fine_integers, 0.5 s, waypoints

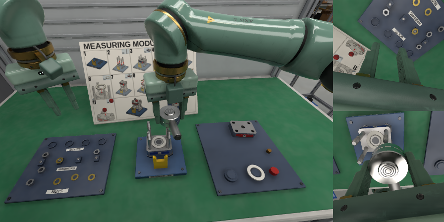R 476 -9 155, 0 0 -100, 24 -97 0, 55. L 480 255 182, 0 0 -100, -57 82 0, 30. Base. Camera 184 0 433, 75 0 -67, 0 -100 0
47566,-903,15464,31177,3781,-54,5474,48041,25488,18238,-9451,29921,-62,2991,0,0,0

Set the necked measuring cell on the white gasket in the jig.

47725,2285,14340,31323,1558,44,4448,47996,25466,18261,-9450,29920,-72,2991,-7,-2,0
